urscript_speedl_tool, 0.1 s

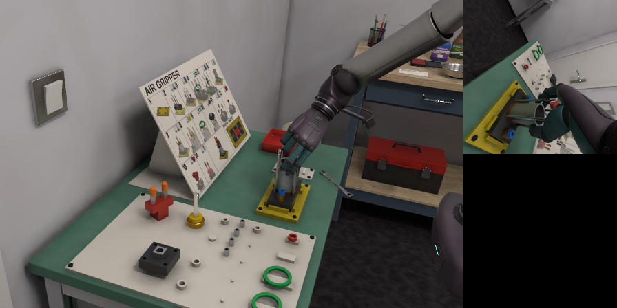R 168 488 918, -45 88 16, -33 0 -94, 40, tips 15 18 125, 24 74 125, 6 73 126, -10 40 59, -21 40 54. Base. Camera 588, 3 46 89, 100 -6 0

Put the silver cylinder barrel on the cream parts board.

speedl(in_tool([-0.005, 0.005, -0.011, 0.00, 0.00, 0.00]), a=5)
rq_move(186)
set_thumb([0.000, 0.000, 0.000])
set_index([0.000, 0.000, 0.000])
set_middle([0.000, 0.000, 0.000])
set_ring([0.000, 0.000, 0.000])
set_little([0.000, 0.000, 0.000])
set_base([0.000, 0.000, 0.00])
